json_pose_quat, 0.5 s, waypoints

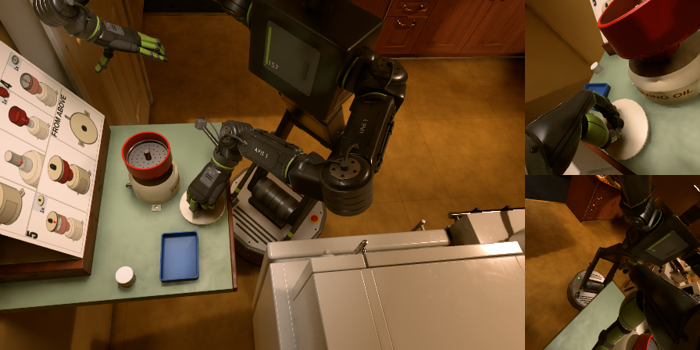R 366 -303 226, -2 0 -100, -93 37 2, 96, tips 15 -34 109, 21 127 110, 4 127 111, -13 128 107, -29 121 89. L 449 33 35, 2 -1 -100, -100 -3 -2, 15, tips 15 -32 124, 24 -63 126, 7 -59 125, -10 -43 56, -22 -42 51. Base. Camera 716 389 879, -44 -30 -85, -66 74 8
{"right": {"position": [0.366, -0.303, 0.226], "rotation": [0.005, 0.562, -0.827, -0.006], "gripper": 0.096, "thumb": [0.015, -0.034, 0.109], "index": [0.021, 0.127, 0.110], "middle": [0.004, 0.127, 0.111], "ring": [-0.013, 0.128, 0.107], "little": [-0.029, 0.121, 0.089]}, "left": {"position": [0.449, 0.033, 0.035], "rotation": [0.005, -0.716, 0.698, -0.009], "gripper": 0.015, "thumb": [0.015, -0.032, 0.124], "index": [0.024, -0.063, 0.126], "middle": [0.007, -0.059, 0.125], "ring": [-0.010, -0.043, 0.056], "little": [-0.022, -0.042, 0.051]}, "base": [0.000, 0.000, 0.000]}

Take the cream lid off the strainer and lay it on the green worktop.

{"right": {"position": [0.367, -0.303, 0.226], "middle": [0.004, 0.128, 0.110], "little": [-0.030, 0.123, 0.085]}, "left": {"position": [0.448, 0.033, 0.029], "rotation": [0.014, -0.716, 0.698, -0.019], "gripper": 0.000, "thumb": [0.018, -0.054, 0.116], "index": [0.022, -0.048, 0.121], "middle": [0.006, -0.050, 0.121], "ring": [-0.011, -0.044, 0.056], "little": [-0.021, -0.042, 0.051]}, "base": [0.001, 0.000, 0.000]}
